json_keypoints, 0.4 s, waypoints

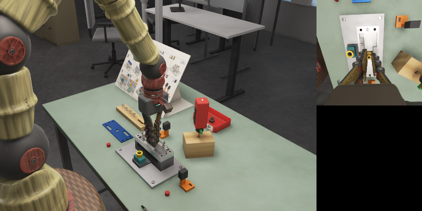R 486 59 93, -1 -1 -100, 99 -13 -1, 11. Camera -100 -562 735, 60 61 -51, 71 -70 0
{"arm": {"points": [487.0, 60.1, 213.0, 471.0, 61.3, 93.1, 501.4, 57.4, 92.9]}}

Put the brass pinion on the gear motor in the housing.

{"arm": {"points": [486.5, 59.6, 213.3, 462.3, 62.4, 93.4, 509.8, 56.2, 93.2]}}
